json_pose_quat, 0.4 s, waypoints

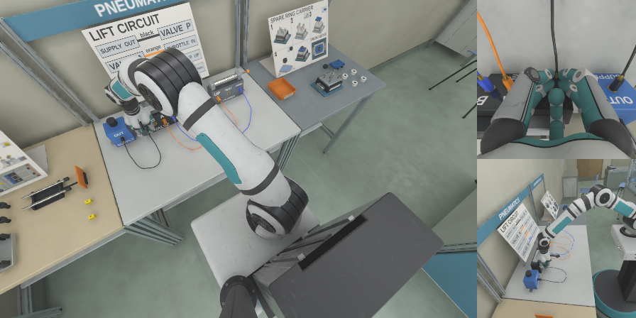R 693 225 61, 14 0 -99, 81 58 11, 17, tips 0 -19 149, 17 -5 148, 7 7 146, 12 -17 93, -9 -5 145. Base. Camera -1 154 772, 41 -26 -87, -53 -85 0
{"arm": {"position": [0.693, 0.225, 0.061], "rotation": [0.061, 0.457, 0.887, 0.033], "gripper": 0.017, "thumb": [0.000, -0.019, 0.149], "index": [0.017, -0.005, 0.148], "middle": [0.007, 0.007, 0.146], "ring": [0.012, -0.017, 0.093], "little": [-0.009, -0.005, 0.145]}, "base": [0.000, 0.000, 0.000]}

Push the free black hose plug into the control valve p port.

{"arm": {"position": [0.692, 0.225, 0.061], "rotation": [0.062, 0.457, 0.887, 0.034], "gripper": 0.019, "thumb": [0.000, -0.019, 0.146], "index": [0.019, -0.007, 0.146], "middle": [0.010, 0.012, 0.146], "little": [-0.016, -0.007, 0.146]}}
